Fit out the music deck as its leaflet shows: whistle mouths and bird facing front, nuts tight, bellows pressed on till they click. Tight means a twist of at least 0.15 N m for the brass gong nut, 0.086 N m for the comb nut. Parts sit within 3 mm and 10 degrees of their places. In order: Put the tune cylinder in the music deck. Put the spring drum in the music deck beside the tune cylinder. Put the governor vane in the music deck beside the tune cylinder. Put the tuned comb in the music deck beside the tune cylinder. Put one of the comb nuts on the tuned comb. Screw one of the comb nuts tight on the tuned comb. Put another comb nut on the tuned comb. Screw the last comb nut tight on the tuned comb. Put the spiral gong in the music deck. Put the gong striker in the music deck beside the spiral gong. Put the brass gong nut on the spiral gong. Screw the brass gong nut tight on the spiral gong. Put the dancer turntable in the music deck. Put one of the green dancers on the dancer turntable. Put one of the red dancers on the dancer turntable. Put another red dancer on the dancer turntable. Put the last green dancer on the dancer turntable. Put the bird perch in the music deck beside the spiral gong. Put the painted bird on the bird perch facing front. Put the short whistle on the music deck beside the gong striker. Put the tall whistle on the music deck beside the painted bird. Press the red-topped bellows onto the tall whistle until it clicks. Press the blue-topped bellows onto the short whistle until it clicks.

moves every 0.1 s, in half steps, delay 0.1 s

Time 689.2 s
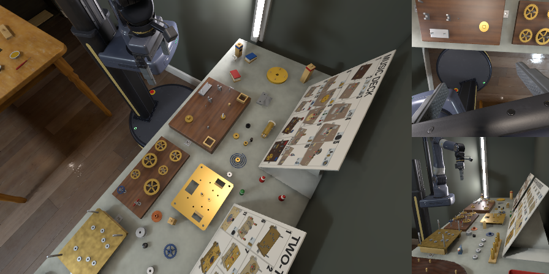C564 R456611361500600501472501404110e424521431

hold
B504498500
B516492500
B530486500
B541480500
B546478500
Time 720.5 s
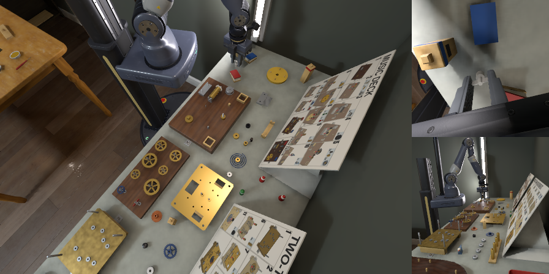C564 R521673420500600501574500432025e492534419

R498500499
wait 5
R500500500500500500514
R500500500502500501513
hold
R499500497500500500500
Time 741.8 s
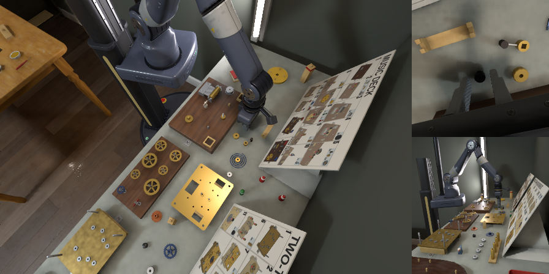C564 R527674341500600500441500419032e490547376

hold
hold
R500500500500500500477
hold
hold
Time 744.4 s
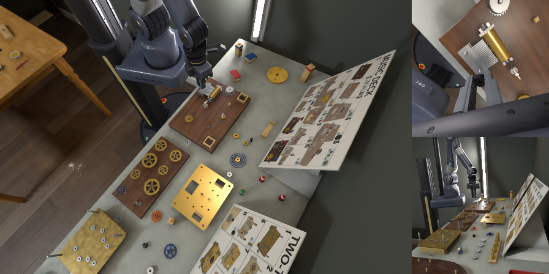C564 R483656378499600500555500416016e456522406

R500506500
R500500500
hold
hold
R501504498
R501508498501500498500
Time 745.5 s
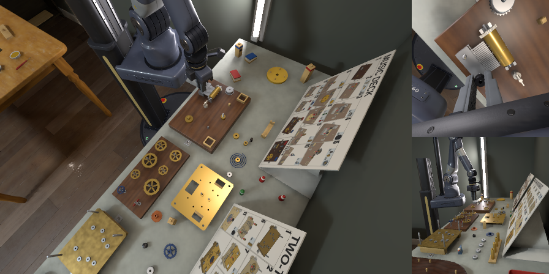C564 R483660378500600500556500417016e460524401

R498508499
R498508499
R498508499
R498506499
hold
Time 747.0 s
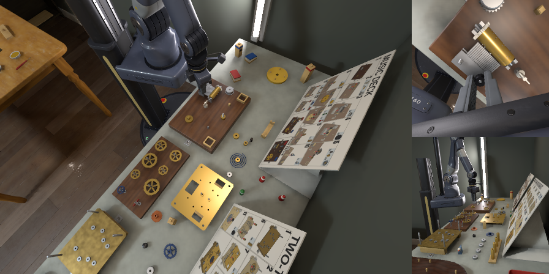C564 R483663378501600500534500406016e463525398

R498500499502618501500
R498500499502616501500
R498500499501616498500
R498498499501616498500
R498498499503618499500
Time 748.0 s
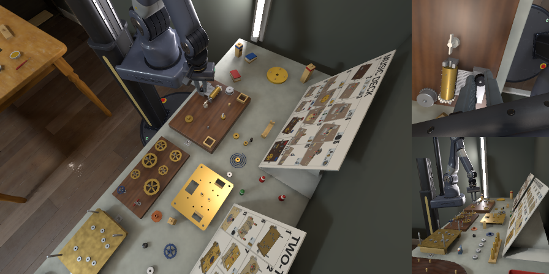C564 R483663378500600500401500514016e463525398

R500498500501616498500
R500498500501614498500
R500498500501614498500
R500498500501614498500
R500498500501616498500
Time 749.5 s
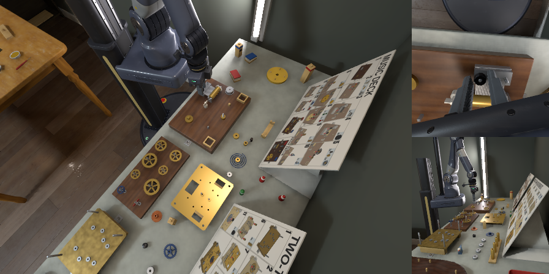C564 R483663378500600500515500599025e463525399

R500500500499386502500
R500500500500386500500
R500500500500388500500
R500498500500386500500
R500498500500386500500
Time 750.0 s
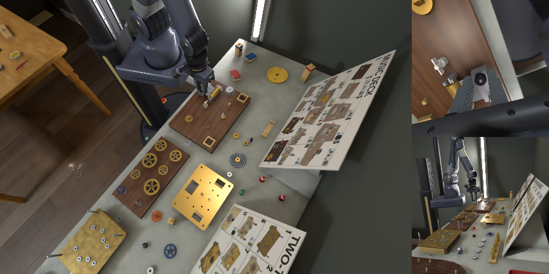C564 R483663378500600500421500561025e463525399

R498500499498386499500
R498500499497386501500
R500500500499386502500
R500500500500386500500
R500500500500388500500
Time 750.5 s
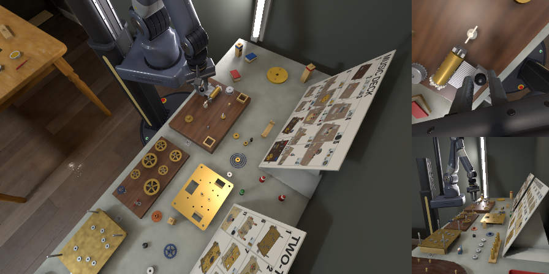C564 R483663378500600500409500459025e463525399

R500500500497386501500
R500500500497386501500
R498500499499386502500
R498498499500386500500
R500498500500386500500
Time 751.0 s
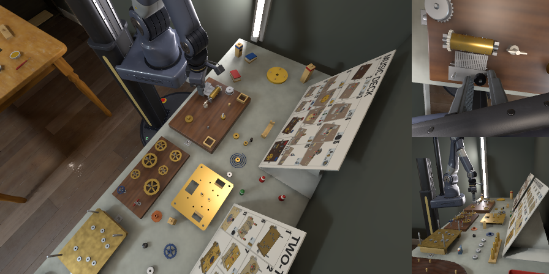C564 R483663378500600500491500400025e463525399

R500500500499386502497
R500500500497386501500
R500500500500394500488
R500500500500434500500
R500500500500476500500
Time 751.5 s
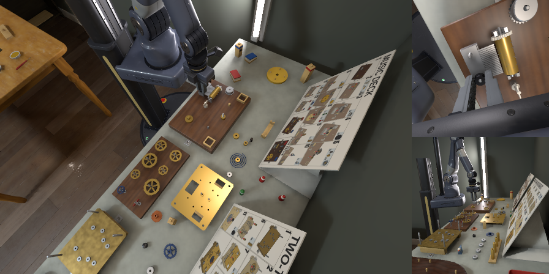C564 R483663378500600500575500434018e463525399

hold
R500500500500508500493
R500500500500548500504
R500500500500590500500
R500500500501610498500
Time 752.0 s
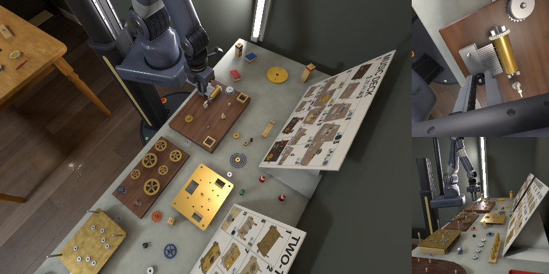C564 R483663378500600500565500424017e463525399

R500500500501612498500
R500500500500614500500
R500500500502614501500
R500500500503614499500
R500500500501614498500
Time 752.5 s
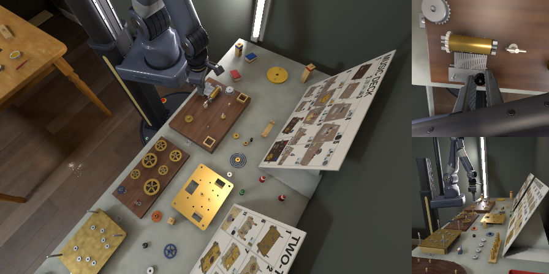C564 R483663378500600500476500403017e463525399

R500500500501614498500
R500500500501614498500
R500500500501614498500
R500500500501612498500
R500500500501614498500
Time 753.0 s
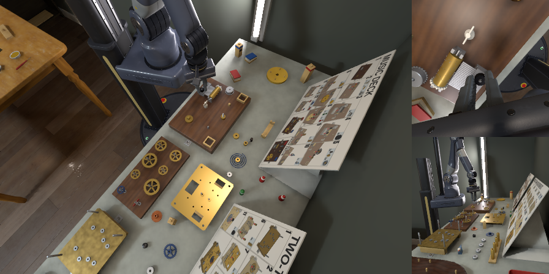C564 R483663378500600500401500485017e463525399

R500500500501614498500
R500500500501614498500
R500500500501614498500
R500500500501612498500
R500500500501614498500
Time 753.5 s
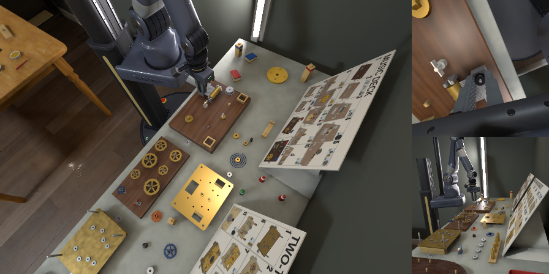C564 R483663378500600500440500580017e463525399

R500500500501614498500
R500500500501614498500
R500500500501612498500
R500500500503606499500
R501500498502568501500
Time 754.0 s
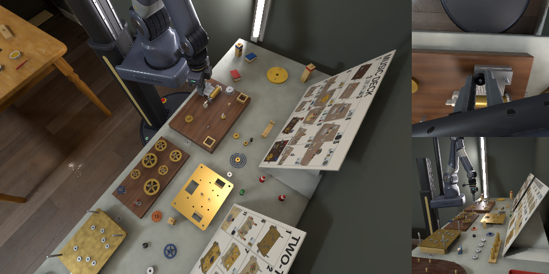C564 R483663378500600500540500592017e463525399

R501500498500524500500
hold
hold
R501500498500500500514
R501500498500500500508
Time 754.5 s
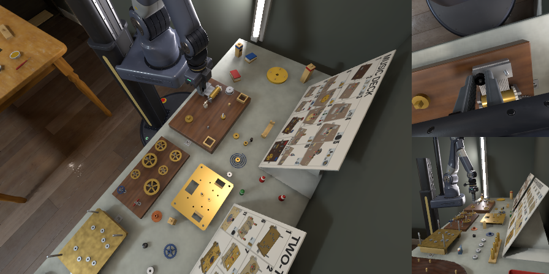C564 R483663378500600500557500582018e463525399

hold
hold
R497500501500492500500
R499500502500454500500
R500500500498412499500
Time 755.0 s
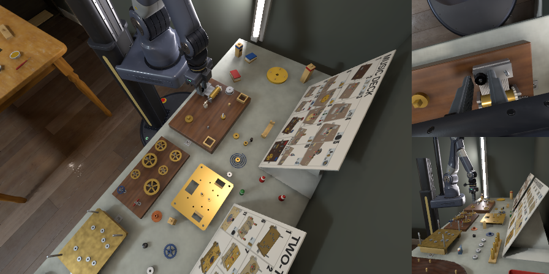C564 R483663378500600500552500586025e463525398

R500500500498390499500
R498500499499388502500
R500500500499388502500
R500500500500386500500
R500500500500388500500
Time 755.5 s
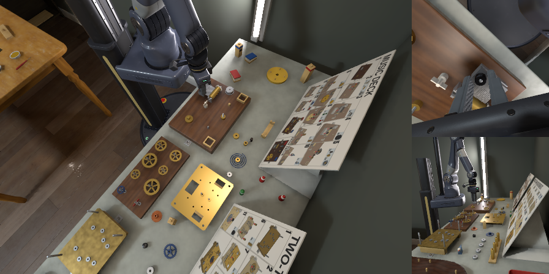C564 R483663378500600500454500589025e463525398

R500500500500388500500
R500498500498388499500
R498498499498390499500
R498500499499388502500
R500500500499386502500
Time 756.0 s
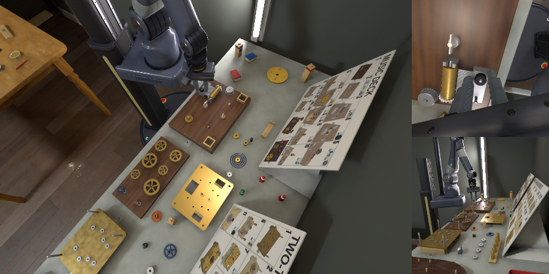C564 R483663378501600500400501505025e463525399

R500500500500386500500
R500500500500388500500
R500500500497390501500
R500500500497388501500
R498500499500388500500
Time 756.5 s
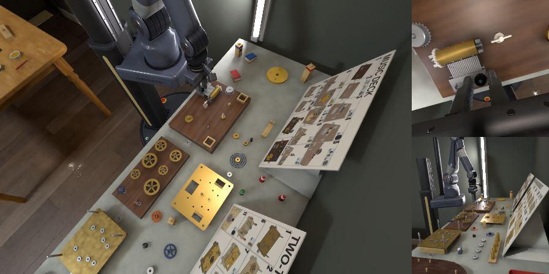C564 R483663378501600500439500421025e463525398

R498500499500388500500
R500498500499386502500
R500498500497388501500
R500500500498388499500
R500500500500388500500
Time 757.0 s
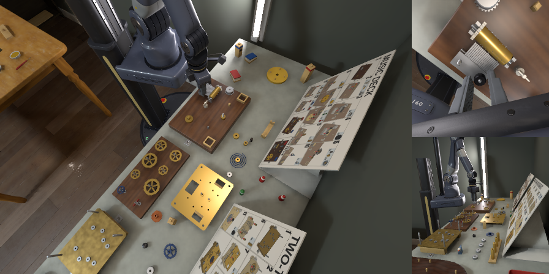C564 R483663378500600500548500412025e463525399

R500500500499386502500
R498500499499388502497
R498500499500390500507
R500500500498396499491
R500500500498434499500
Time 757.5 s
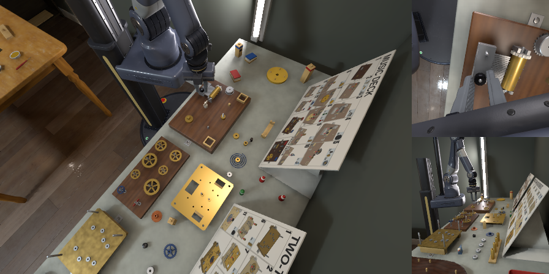C564 R483663378500600500600500498022e463525398

R500498500500476500500
R500498500500496500493
R500498500500508500500
R500498500500548500500
R500498500501590498500
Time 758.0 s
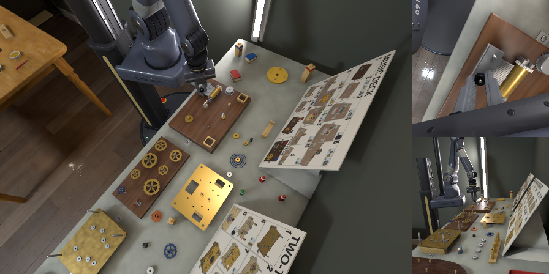C564 R483663378500600500599500511017e463525398

R500500500501608498500
R500500500501612498500
R500500500503612499500
R500500500503612499500
R500500500500612500500
